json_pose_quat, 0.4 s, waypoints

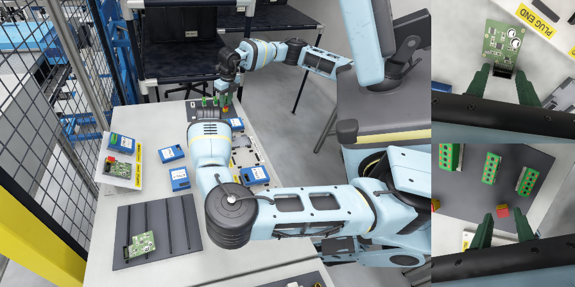R 580 -208 50, 0 0 -100, -47 -88 0, 34. L 525 133 18, 0 0 -100, -79 61 0, 44. Base. Camera 334 603 624, 24 -67 -70, -93 -36 3
{"right": {"position": [0.580, -0.208, 0.050], "rotation": [0.001, -0.971, 0.241, 0.001], "gripper": 0.034}, "left": {"position": [0.525, 0.133, 0.018], "rotation": [0.000, 0.441, -0.898, 0.000], "gripper": 0.044}, "base": [0.000, 0.000, 0.000]}

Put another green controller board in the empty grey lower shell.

{"right": {"rotation": [0.001, -0.971, 0.238, -0.001]}, "left": {"gripper": 0.018}}
